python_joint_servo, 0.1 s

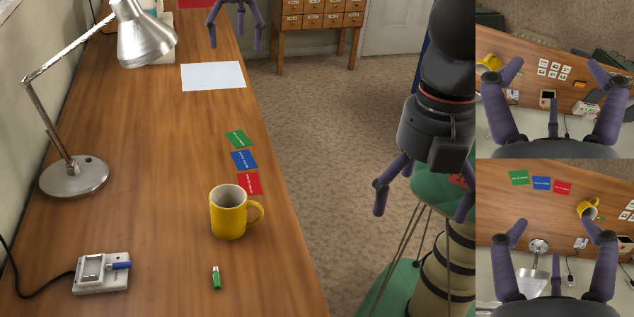R joints 36 3 5 97 -17 64 -29, 373 -520 355, 1 1 -100, 2 100 1, 90. L joints -28 45 5 72 -19 68 37, 576 -69 306, 0 0 -100, 0 100 0, 102. Torso joints 280. Camera 1062 11 704, -63 -49 -60, -61 79 -1
right.servo_j([0.627, 0.052, 0.091, 1.690, -0.305, 1.113, -0.502])
right.gripper.move(0.090)
left.servo_j([-0.489, 0.793, 0.096, 1.249, -0.332, 1.193, 0.642])
left.gripper.move(0.102)
torso.move(0.280)

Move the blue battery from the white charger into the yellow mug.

right.servo_j([0.627, 0.081, 0.108, 1.679, -0.266, 1.041, -0.381])
right.gripper.move(0.050)
left.servo_j([-0.489, 0.796, 0.095, 1.246, -0.332, 1.194, 0.642])
